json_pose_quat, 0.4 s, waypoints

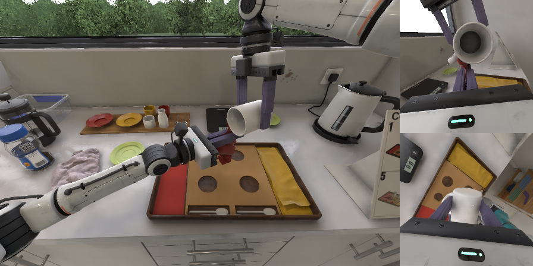R 510 -171 219, -25 -9 -96, -88 -39 27, 76. L 527 -147 161, 41 -91 -2, -91 -41 0, 4. Base. Head -3 39. Camera 156 -5 465, 78 -4 -63, -5 -100 0
{"right": {"position": [0.510, -0.171, 0.219], "rotation": [0.108, 0.830, -0.541, -0.082], "gripper": 0.076}, "left": {"position": [0.527, -0.147, 0.161], "rotation": [0.380, 0.601, -0.388, 0.586], "gripper": 0.004}, "base": [0.000, 0.000, 0.000], "head": [-0.053, 0.680]}

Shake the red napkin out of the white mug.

{"right": {"position": [0.510, -0.171, 0.220], "rotation": [0.107, 0.830, -0.541, -0.082], "gripper": 0.037}, "left": {"position": [0.527, -0.155, 0.154], "rotation": [0.380, 0.601, -0.389, 0.586], "gripper": 0.002}}
